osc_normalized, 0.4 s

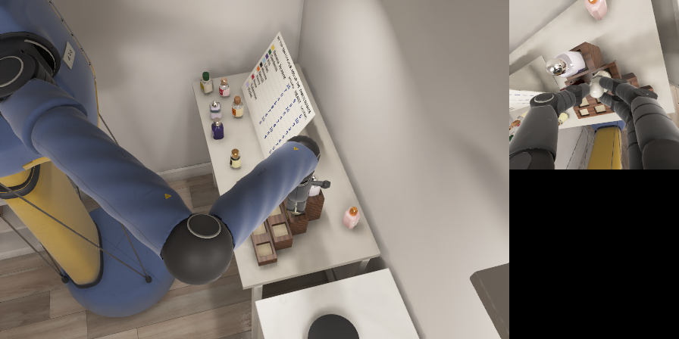R 710 -370 193, 14 22 -96, -44 -86 -26, 14, tips 0 -18 176, 15 18 178, -15 20 178. Base. Camera 383 -1058 1456, 14 54 -83, 97 -25 1

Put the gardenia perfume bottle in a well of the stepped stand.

[0.001, 0.006, -0.037, 0.000, 0.000, 0.073, 0.99, 0.000, 0.000, 0.000, 0.000, 0.000, 0.000, 0.000, 0.000, 0.000, 0.000, 0.000, 0.000]
